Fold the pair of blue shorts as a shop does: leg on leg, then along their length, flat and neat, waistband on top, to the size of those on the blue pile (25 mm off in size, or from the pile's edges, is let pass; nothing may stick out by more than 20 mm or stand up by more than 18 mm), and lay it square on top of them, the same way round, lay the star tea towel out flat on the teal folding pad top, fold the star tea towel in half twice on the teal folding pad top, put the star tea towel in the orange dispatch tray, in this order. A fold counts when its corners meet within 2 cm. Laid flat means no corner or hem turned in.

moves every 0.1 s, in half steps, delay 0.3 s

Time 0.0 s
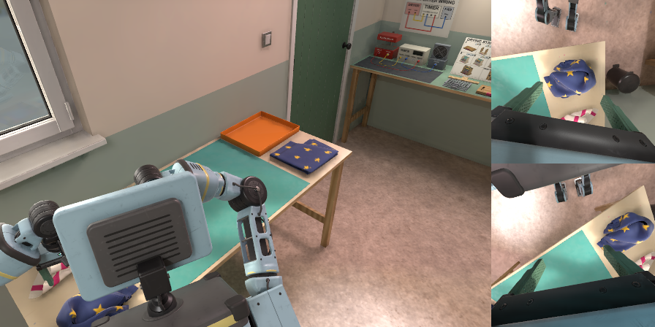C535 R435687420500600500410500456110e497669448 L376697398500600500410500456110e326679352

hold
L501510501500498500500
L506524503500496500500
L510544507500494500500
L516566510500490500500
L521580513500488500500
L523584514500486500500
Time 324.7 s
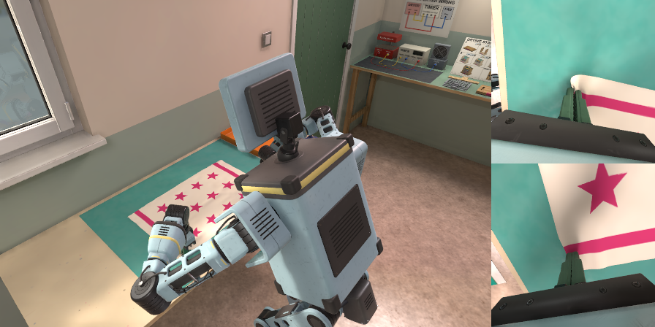C535 R521769569500600500427500568001e586686599 L433769475499600500427500569003e426720398

hold
L500506500
hold
hold
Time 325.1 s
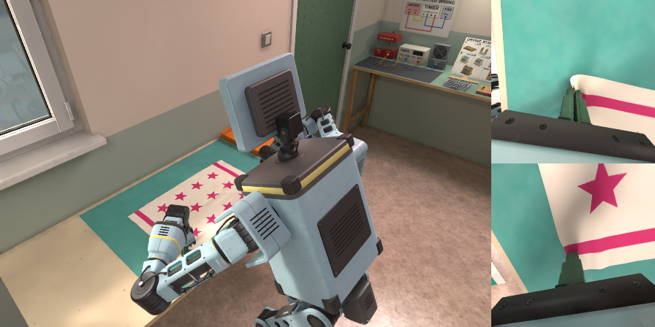C535 R521769569500600500427500568000e586686599 L433769475499600500427499569003e426719398

R500506500 L500504500
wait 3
R500498500
R500494500499500499515
R499492501
R496492504500500500533
R494494506500500500500
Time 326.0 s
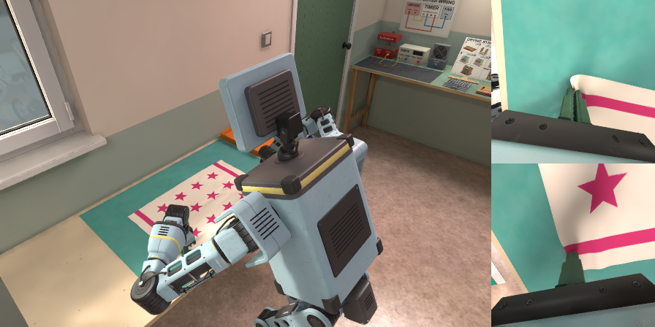C535 R521769569500600500427500568000e586686599 L433769475499600500427500569003e426720398

R493496504
R494498503
hold
hold
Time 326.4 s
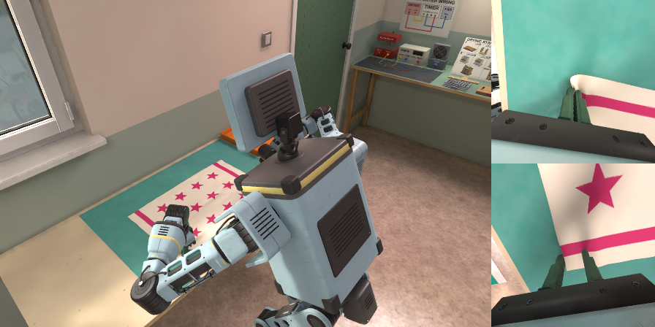C535 R520767569500600500427500568033e586685599 L433769475499600500427500569003e426720398

hold
R497506503
R496512504
hold
R500504500
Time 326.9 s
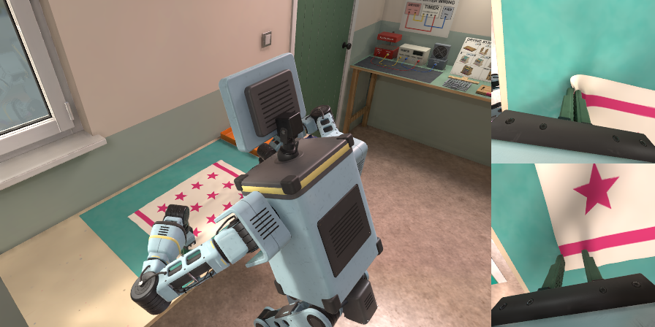C535 R520767570500600500427500568033e585685599 L433769475499600500427500569003e426720398

R500502500501500501500
hold
hold
hold
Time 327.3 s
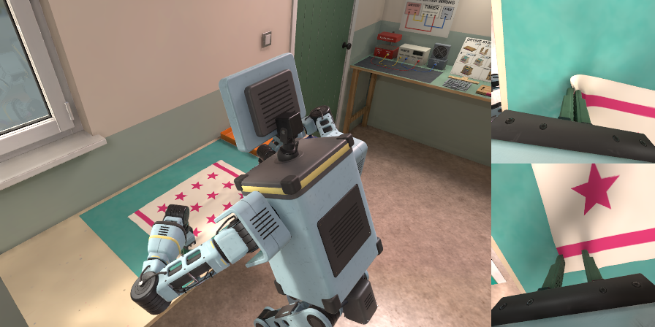C535 R519769570500600500427500568033e585686599 L433769475499600500427500569003e426720398

R500502500
R500504500
R500506500
R500508500
hold
R500506500
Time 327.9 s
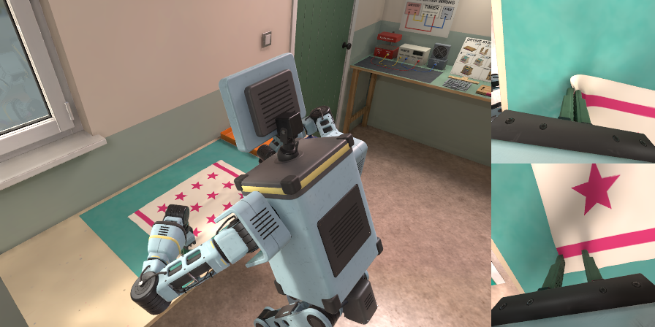C535 R519769570500600500427500568033e585686599 L433769475499600500427500569003e426720398

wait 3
R500504500500500500497
R499504501
R499506501500500500496
R497506503500500500496
R497506503
R496506504500500500497
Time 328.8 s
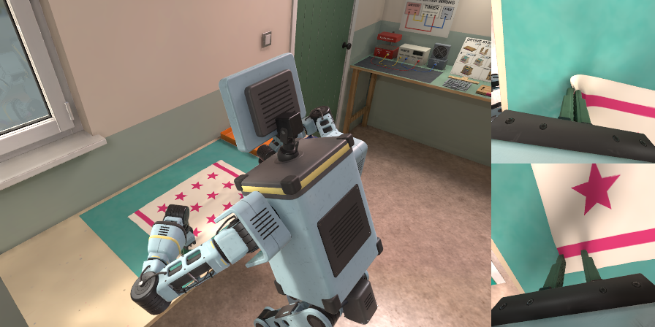C535 R519769570500600500427500568029e585686599 L433769475499600500427500569003e426720398

hold
R497504503500500500496
R497504503
R497506503500500500496
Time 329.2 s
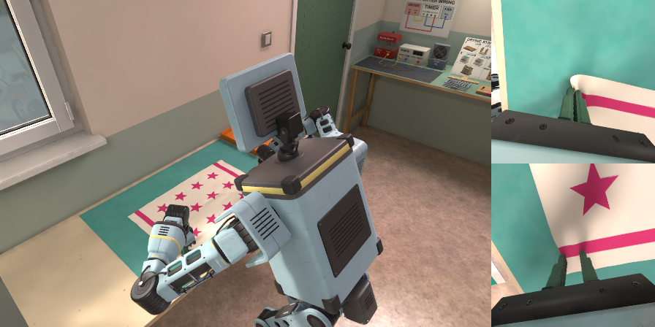C535 R519769570500600500427500568024e584686599 L433769475499600500427500569003e426720398

R497506503
R499506504500500500496
R497506506
R497504506500500500496
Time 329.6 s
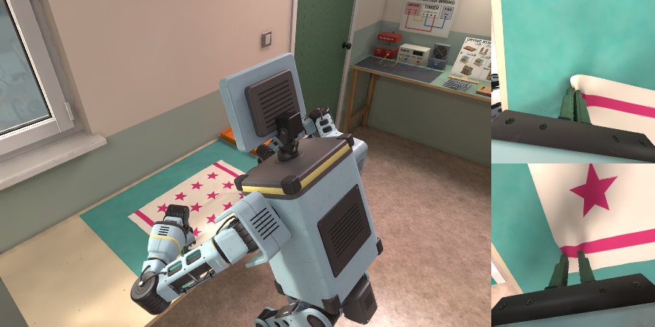C535 R518769571500600500427500568018e584686599 L433769475499600500427500569003e426720398

hold
R497506503500500500497
R497506503
R497506503500502500497
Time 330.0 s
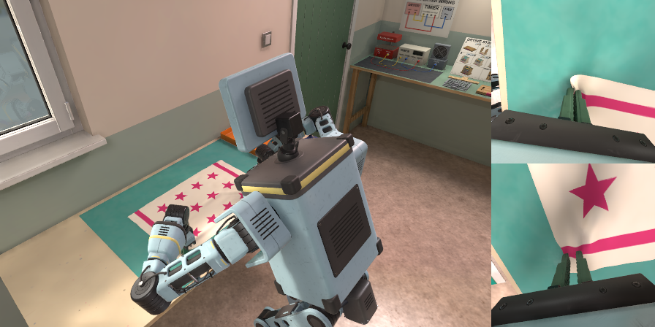C535 R518769571500600500427500568012e584686599 L433769475499600500427500569003e426720398

R499506504
R499506504500500500497
R499506504
R500506503500500500507
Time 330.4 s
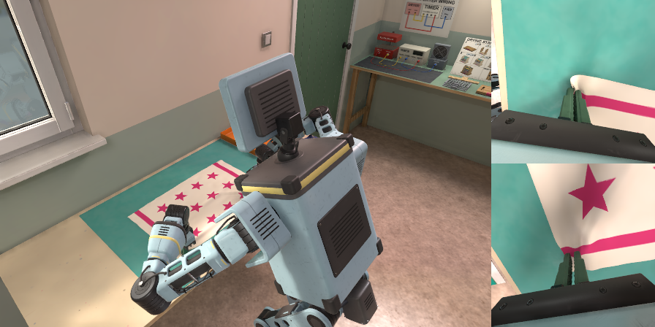C535 R517769572500600500427500568006e584686599 L433769475499600500427500569003e426720398

hold
hold
hold
hold
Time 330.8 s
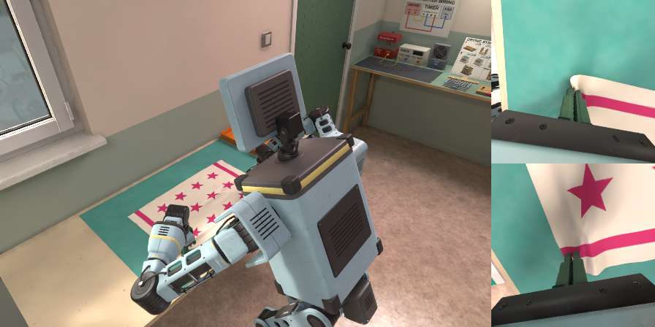C535 R517769572500600500427500568003e584686599 L433769475499600500427500569003e426720398

R500506500500500500508
R501506501501500499500
R501504501501500499508
hold
R501506499
hold
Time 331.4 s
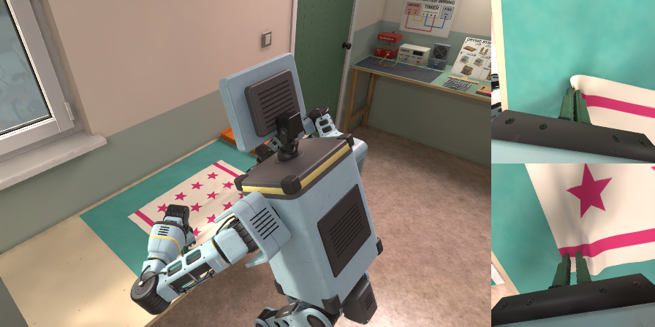C535 R517769572500600500427500568011e583686599 L433769475499600500427500569003e426720398

R501506499500500500508
hold
hold
hold
R503504500499500499508
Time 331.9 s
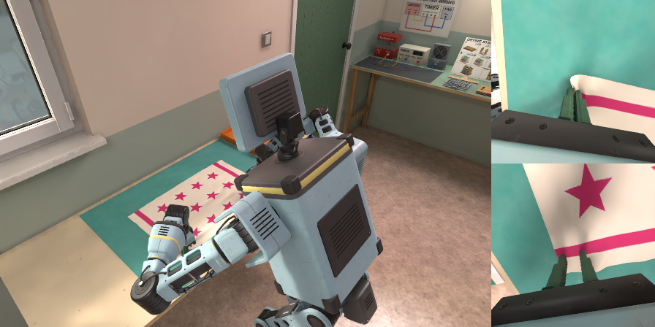C535 R517769572500600501427499568026e583686599 L433769475499600500427500569003e426720398

hold
R500506500
hold
R500504500500500500509
hold
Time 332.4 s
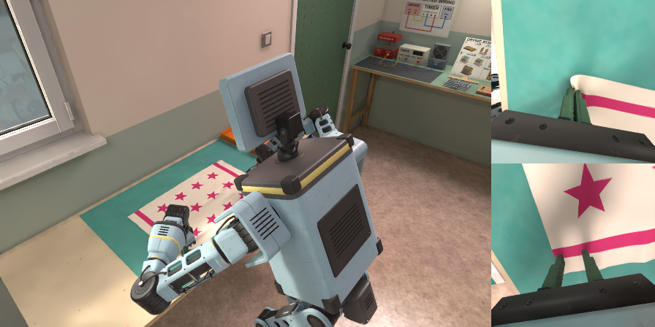C535 R517769572500600500427500568034e583686599 L433769475499600500427500569003e426720398

R503506500
hold
R501506499500500500508
hold
hold
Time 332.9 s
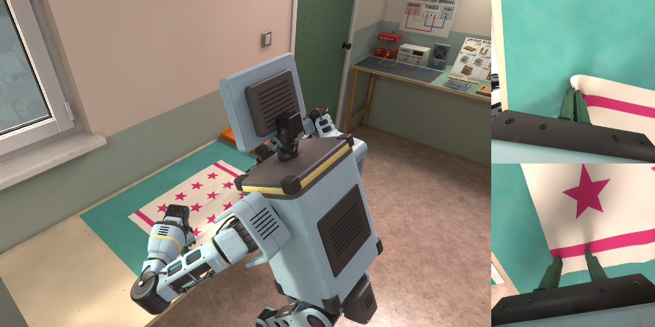C535 R517769572500600500427500568042e583686599 L433769475499600500427500569003e426720398

R503504500
hold
R501506499
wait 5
R501504499
hold
hold
hold
hold
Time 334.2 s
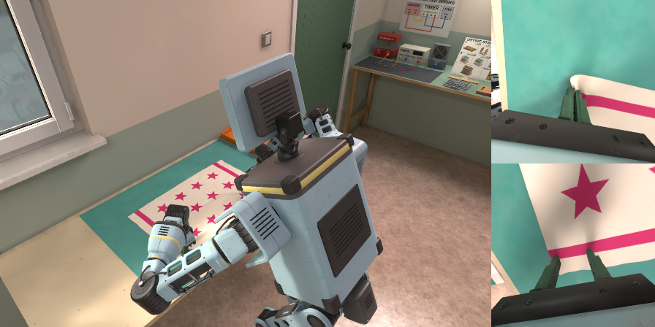C535 R517769572500600500427500568050e583686599 L433769475499600500427500569003e426720398

R501498499499500499500
R503494494497502497500
R503496489
R504502484
R503506489
R501506496
hold
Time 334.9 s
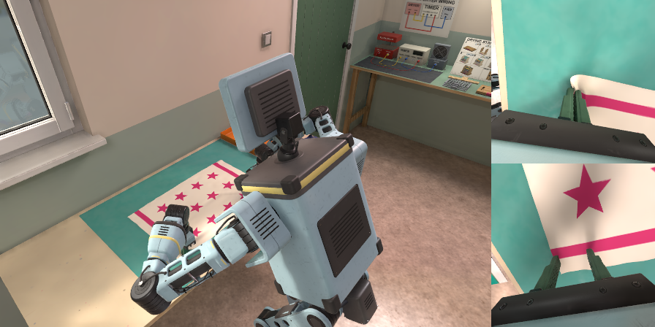C535 R517768571501600499427501569050e583686599 L433769475499600500427500569003e426720398

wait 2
R499504499499498499500
R500506497
hold
R501506499
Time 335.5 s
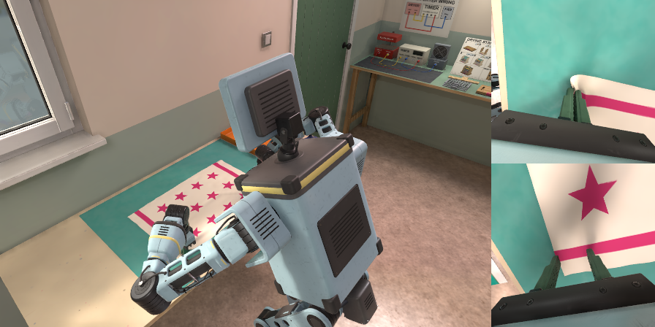C535 R518769569501600499427501569050e583686599 L433769475499600500427500569003e426720398

hold
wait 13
R500508500500500500500
hold
hold
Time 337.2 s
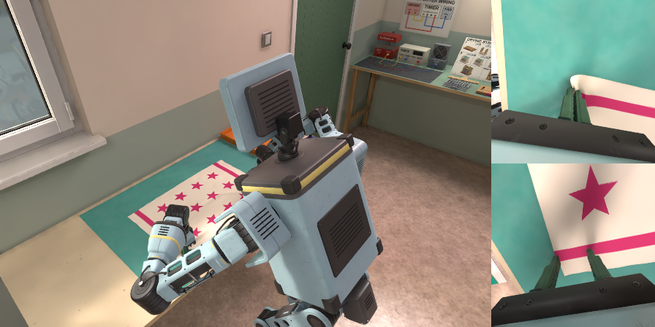C535 R518769569501600500427501568050e583686599 L433769475499600500427500569003e426720398

hold
hold
R500510500
hold
R501508499
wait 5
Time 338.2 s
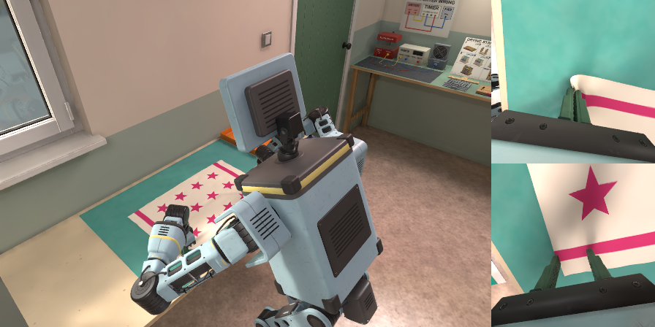C535 R518769569500600500427500568050e583687599 L433769475499600500427500569003e426720398

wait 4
R500508500499500499496
R499508501
R499508501499500499496
R497508503
R497508503499500499496
R497508503
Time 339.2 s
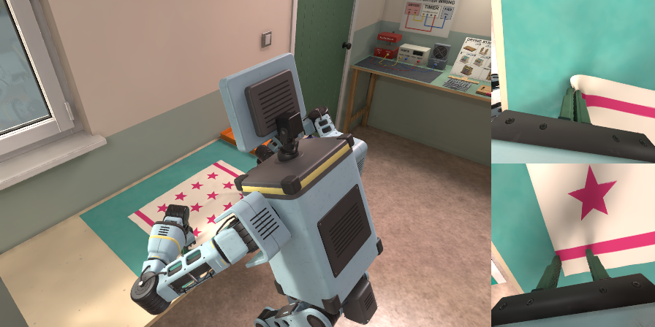C535 R517769570501600500427500568043e583687599 L433769475499600500427500569003e426720398

R497508503499500501496
hold
R497508503499500499496
R496508504
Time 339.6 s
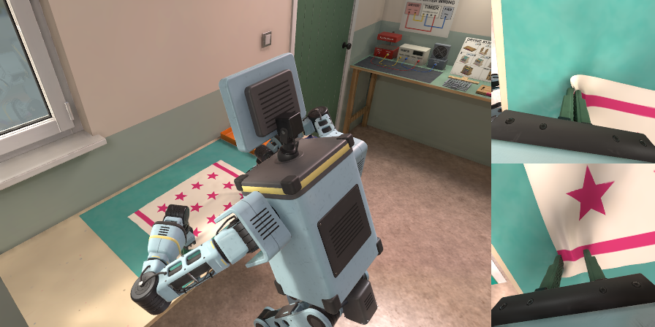C535 R517769570501600500427501568035e582687599 L433769475499600500427500569003e426720398

R496508504499500499496
R496508504
R497508503500500500496
R496506504
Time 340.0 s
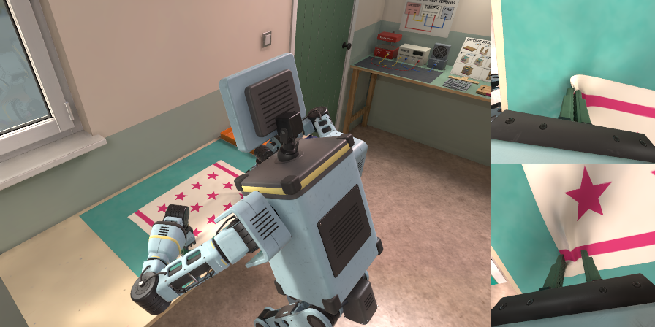C535 R516769571501600500427501568027e582687599 L433769475499600500427500569003e426720398

R497508503499500499496
R496508504
R497508503500500500496
R496508504
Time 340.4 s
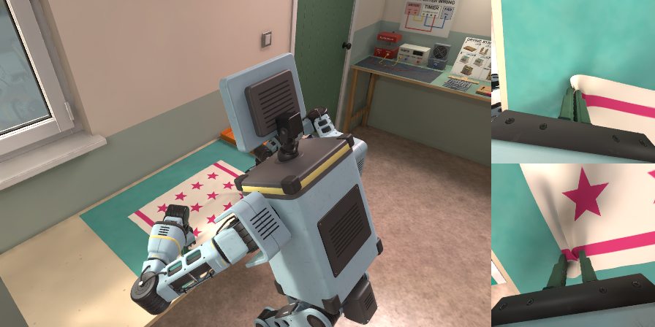C535 R516769571501600500427501569019e582687599 L433769475499600500427500569003e426720398

R497506503500500500496
R496508504
hold
hold
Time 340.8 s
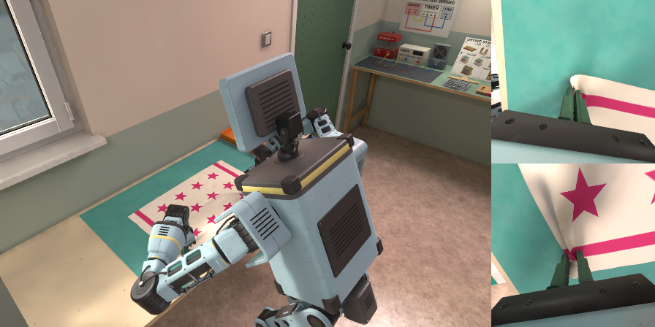C535 R515769572501600500427501569012e581687599 L433769475499600500427500569003e426720398

hold
R499506504
hold
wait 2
R499506501500500500497
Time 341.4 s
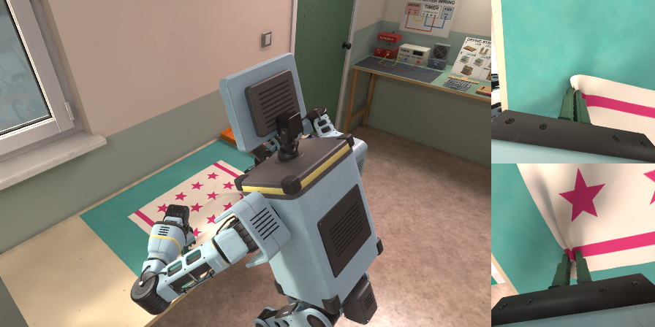C535 R515769572501600500427501568011e581687599 L433769475499600500427499569003e426720398

hold
hold
hold
R501506501500500500497
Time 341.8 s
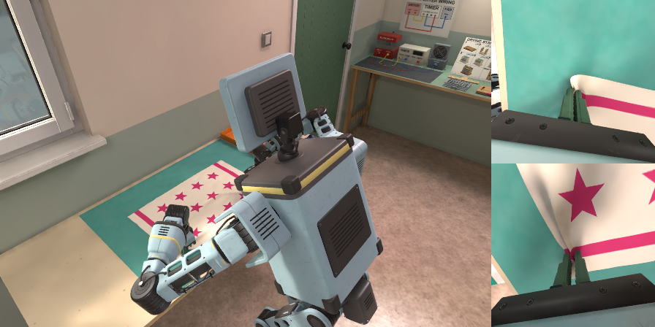C535 R515769572501600500427501568008e581687599 L433769475499600500427500569003e426720398

hold
R500506500499500499503
hold
R501506501500500500497
hold
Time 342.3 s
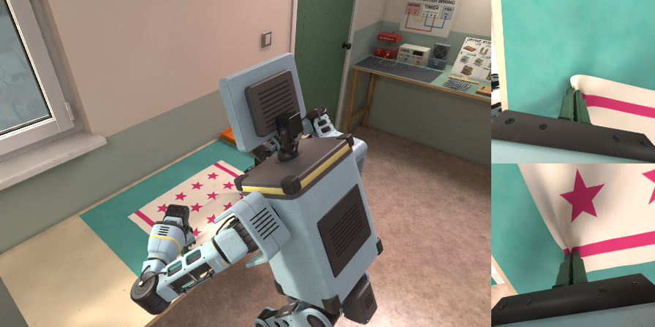C535 R515769572500600500427500568003e581687599 L433769475500600500427500569003e426720398

hold
R500506500500500500506
hold
hold
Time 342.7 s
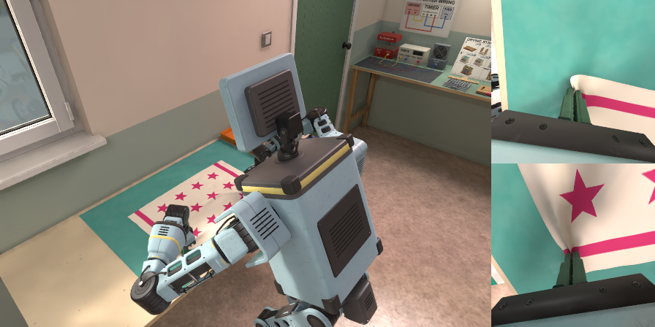C535 R515769572501600500427501569002e581687599 L433769475499600500427500569003e426720398

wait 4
R500502500 L500500500
R500496500 L500494500
R499486501 L497484500
R496476504 L497476500
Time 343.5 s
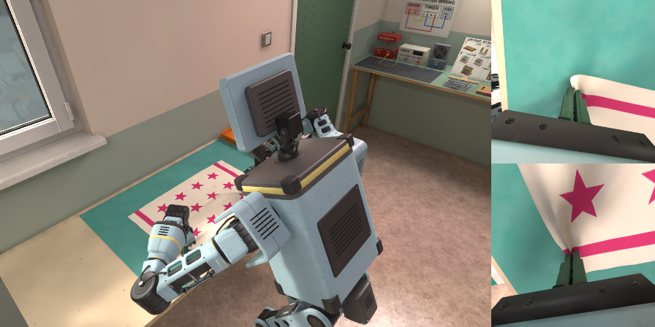C535 R515769572500600500427500569002e581687599 L433769475499600500427500569003e426720398

R496474504 L496472501
R497474503 L494472503500498500500
R496474504 L493474504
R494474503 L496476504
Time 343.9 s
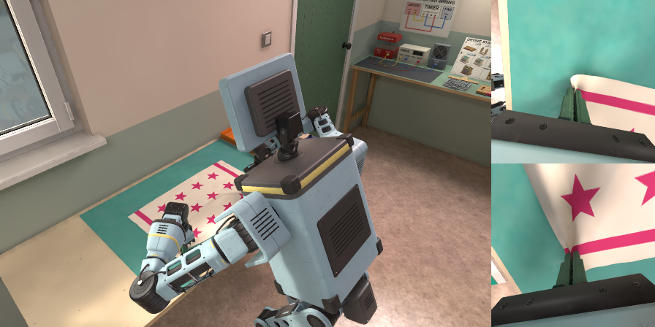C535 R514765572500600500427501569002e582686599 L433765475500600500427500569003e425719398

R496480504 L497480503
R499486501 L499488501
L500494500
L500498500
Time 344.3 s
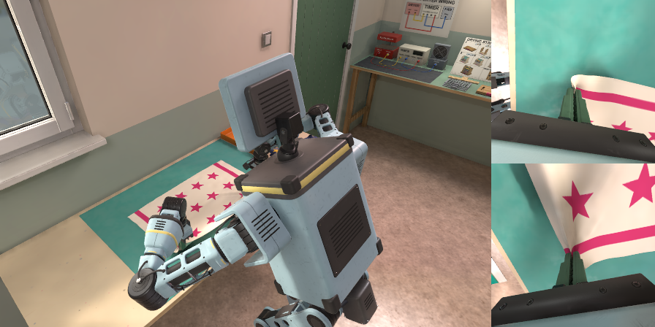C535 R513760573500600500427500569002e582683599 L431760475500600500427500568003e424717399

hold
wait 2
R499494504 L497494503
R497488506 L496486507
R493480507 L490476513
